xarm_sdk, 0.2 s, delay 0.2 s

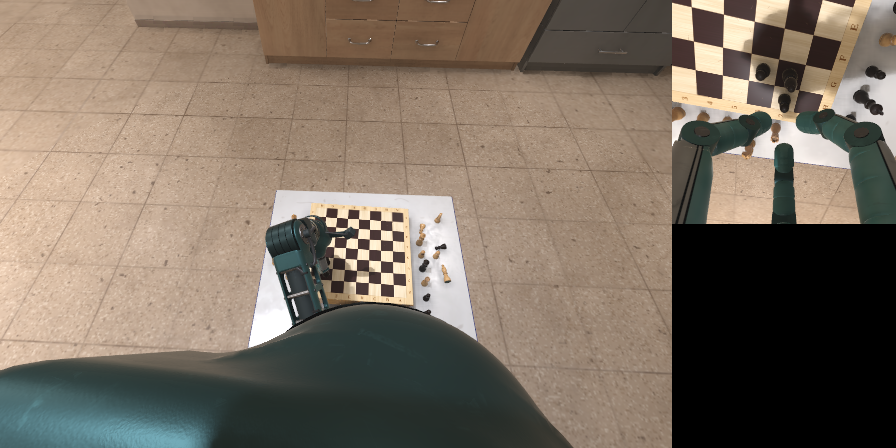R 384 190 537, 0 0 -100, -100 6 0, 26, tips 0 -22 153, 18 11 153, -18 11 152. Camera 94 23 1264, 48 17 -86, 34 -94 0
arm.set_servo_cartesian([384.4, 190.2, 537.2, -179.9, 0.1, -93.2])
arm.set_gripper_position(149)
arm.move_thumb(0.0, -21.5, 152.5)
arm.move_index(18.3, 10.6, 152.7)
arm.move_middle(-18.3, 10.6, 152.1)

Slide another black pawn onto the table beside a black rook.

arm.set_servo_cartesian([381.2, 193.0, 496.4, -180.0, 0.1, -92.7])
arm.set_gripper_position(150)
arm.move_thumb(0.0, -21.6, 152.5)
arm.move_index(18.3, 10.4, 152.8)
arm.move_middle(-18.4, 10.6, 152.1)
